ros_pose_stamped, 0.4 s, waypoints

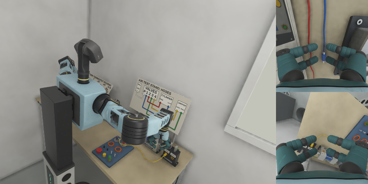R 270 -449 221, 0 0 -100, -50 87 0, 22, tips 19 -19 109, 19 19 109, -19 19 109, -19 -19 109. L 366 516 22, 0 0 -100, -100 -5 0, 17, tips 19 16 109, 19 -17 109, -19 -17 109, -19 17 109. Base. Camera -400 -767 856, 72 57 -39, 66 -73 15
right_pose: {position: {x: 0.2701, y: -0.4486, z: 0.2208}, orientation: {x: 0.257, y: -0.967, z: 0.002, w: 0.000}}
right_gripper: {position: 0.0217}
right_thumb: {thumb_x: 0.0186, thumb_y: -0.0188, thumb_z: 0.1089}
right_index: {index_x: 0.0186, index_y: 0.0191, index_z: 0.1092}
right_middle: {middle_x: -0.0186, middle_y: 0.0190, middle_z: 0.1090}
right_ring: {ring_x: -0.0186, ring_y: -0.0191, ring_z: 0.1093}
left_pose: {position: {x: 0.3660, y: 0.5158, z: 0.0216}, orientation: {x: 0.726, y: -0.688, z: -0.001, w: 0.001}}
left_gripper: {position: 0.0166}
left_thumb: {thumb_x: 0.0186, thumb_y: 0.0161, thumb_z: 0.1090}
left_index: {index_x: 0.0186, index_y: -0.0167, index_z: 0.1087}
left_middle: {middle_x: -0.0186, middle_y: -0.0166, middle_z: 0.1089}
left_ring: {ring_x: -0.0186, ring_y: 0.0165, ring_z: 0.1089}
base: {forward: 0.0000, left: 0.0000, turn_left: 0.000}

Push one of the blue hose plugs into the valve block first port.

right_pose: {position: {x: 0.2702, y: -0.4484, z: 0.2208}, orientation: {x: 0.257, y: -0.967, z: 0.002, w: 0.000}}
right_gripper: {position: 0.0222}
right_thumb: {thumb_x: 0.0186, thumb_y: -0.0189, thumb_z: 0.1089}
right_index: {index_x: 0.0186, index_y: 0.0197, index_z: 0.1093}
right_middle: {middle_x: -0.0186, middle_y: 0.0186, middle_z: 0.1093}
right_ring: {ring_x: -0.0186, ring_y: -0.0188, ring_z: 0.1095}
left_pose: {position: {x: 0.3642, y: 0.5166, z: -0.0067}, orientation: {x: 0.726, y: -0.688, z: -0.001, w: 0.001}}
left_thumb: {thumb_x: 0.0186, thumb_y: 0.0162, thumb_z: 0.1090}
left_index: {index_x: 0.0186, index_y: -0.0169, index_z: 0.1089}
left_middle: {middle_x: -0.0186, middle_y: -0.0160, middle_z: 0.1087}
left_ring: {ring_x: -0.0186, ring_y: 0.0170, ring_z: 0.1088}
